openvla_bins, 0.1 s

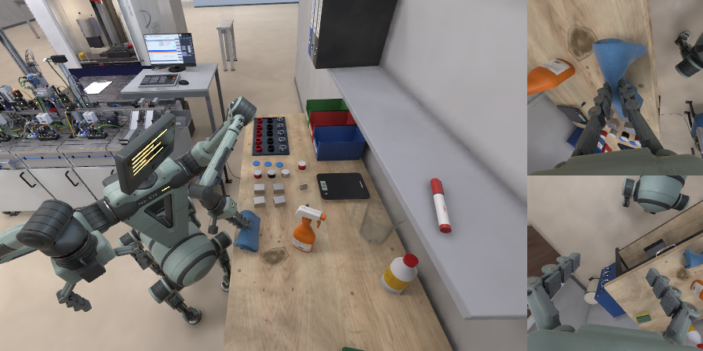R -340 255 548, 4 73 69, 71 -50 50, 116. L -73 186 881, 48 55 68, -88 26 40, 13. Camera 826, -4 -73 -69

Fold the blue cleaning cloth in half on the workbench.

128 128 128 128 128 128 255 139 130 131 128 131 126 16
